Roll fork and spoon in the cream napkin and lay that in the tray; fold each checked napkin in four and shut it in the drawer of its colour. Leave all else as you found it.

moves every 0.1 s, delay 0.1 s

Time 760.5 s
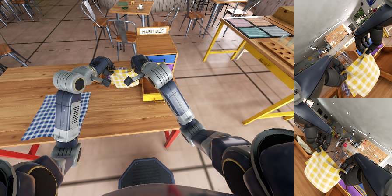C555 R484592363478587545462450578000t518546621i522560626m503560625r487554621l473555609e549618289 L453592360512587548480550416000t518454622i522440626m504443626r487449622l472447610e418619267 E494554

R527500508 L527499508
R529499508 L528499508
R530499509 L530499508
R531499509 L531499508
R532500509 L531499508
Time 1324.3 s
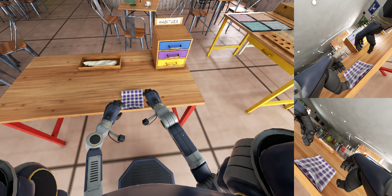C555 R495640350472578556465437570036t515522624i521572626m504572626r488573622l473575609e559629239 L458640328515578561482563424035t515478624i521428625m504428625r487427621l472426610e464619204 E494554

L496499487 B512494501
L496499488 B511495500
L496500490 B509495500
L496500491 B507496500
L498500493 B506497500
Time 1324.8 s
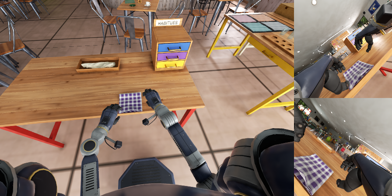C555 R495640350472578556465437570036t515522624i521572626m504572626r488573622l473575609e559628238 L456640322515578561482563424035t515478624i521428625m504428625r487427621l472426610e466616199 E494554

L498500494 B505498500
L499500496 B503498501
hold
hold
hold
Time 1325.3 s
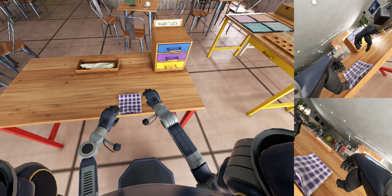C555 R495640350472578556465437570036t515522624i521572626m504572626r488573622l473575609e559628238 L455640321515578561482563424035t515478624i521428625m504428625r487427621l472426610e466615198 E494554

L499499499
hold
hold
hold
R507495507502502501500
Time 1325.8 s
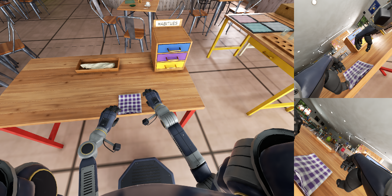C555 R495640350472578556465437570036t515522624i521572626m504572626r488573622l473575609e559628238 L455640321515578561482563424035t515478624i521428625m504428625r487427621l472426610e466615198 E494554

R515490515503504501500
R520487520504505502500
R523486524505505502500
R527484527506506502500
R528483528506507502500
